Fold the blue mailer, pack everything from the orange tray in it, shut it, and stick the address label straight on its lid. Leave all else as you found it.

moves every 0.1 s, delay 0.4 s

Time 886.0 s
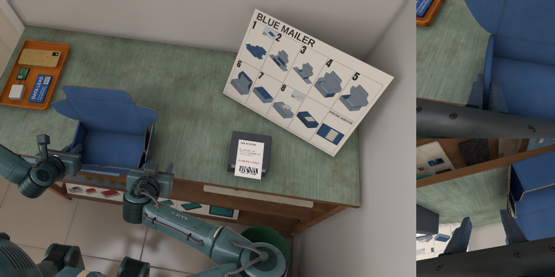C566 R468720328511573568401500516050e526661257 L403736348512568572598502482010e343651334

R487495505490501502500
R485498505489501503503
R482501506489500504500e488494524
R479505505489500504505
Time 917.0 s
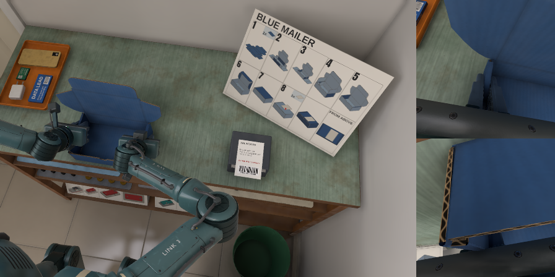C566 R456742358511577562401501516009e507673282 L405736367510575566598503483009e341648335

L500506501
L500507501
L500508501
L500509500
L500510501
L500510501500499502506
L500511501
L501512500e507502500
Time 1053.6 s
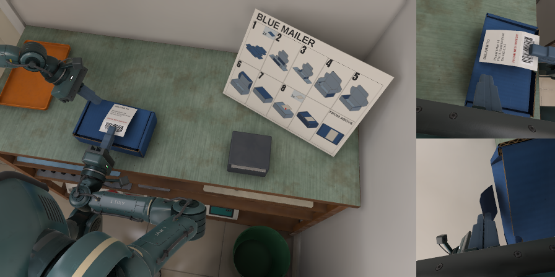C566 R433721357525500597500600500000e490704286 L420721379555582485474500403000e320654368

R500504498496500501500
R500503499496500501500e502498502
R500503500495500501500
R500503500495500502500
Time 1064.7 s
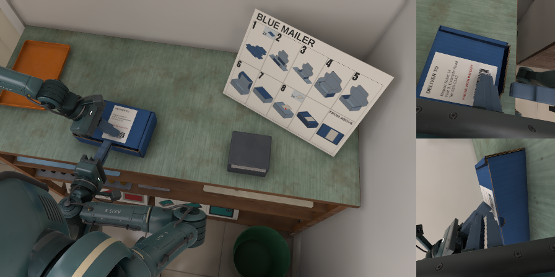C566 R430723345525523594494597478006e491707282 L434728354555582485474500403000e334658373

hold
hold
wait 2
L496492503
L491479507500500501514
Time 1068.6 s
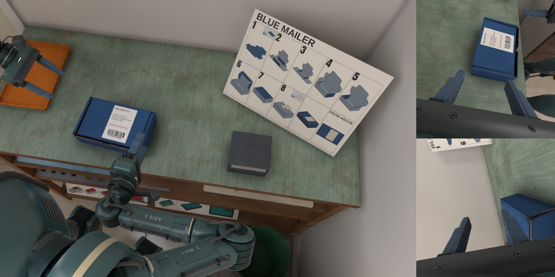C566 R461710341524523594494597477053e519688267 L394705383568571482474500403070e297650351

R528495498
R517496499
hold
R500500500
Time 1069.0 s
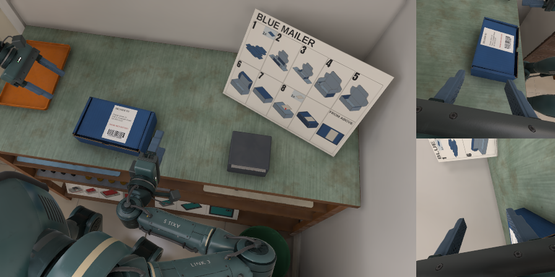C566 R474708341524523594494597478070e526678257 L394705383568571482474500403070e297650351

hold
hold
hold
hold
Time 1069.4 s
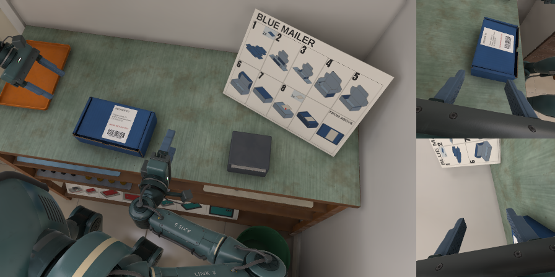C566 R479707340524523594494597478070e528675253 L394705383568571482474500403070e297650351

hold
hold
hold
hold
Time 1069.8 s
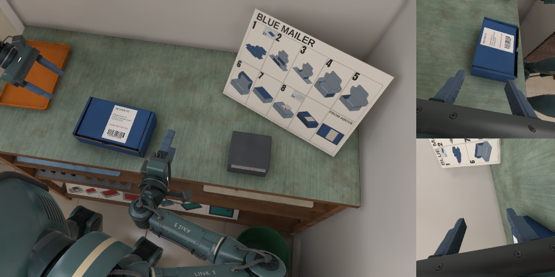C566 R479707340524523594494597478070e528675253 L394705383568571482474500403070e297650351

hold
hold
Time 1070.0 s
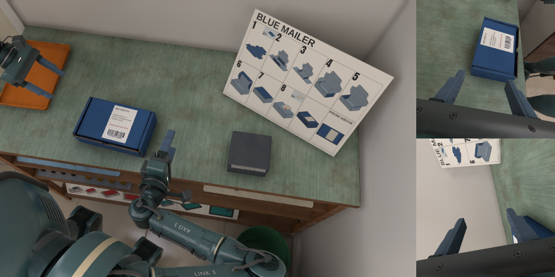C566 R479707340524523594494597478070e528675253 L394705383568571482474500403070e297650351

hold
hold
hold
hold
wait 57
done
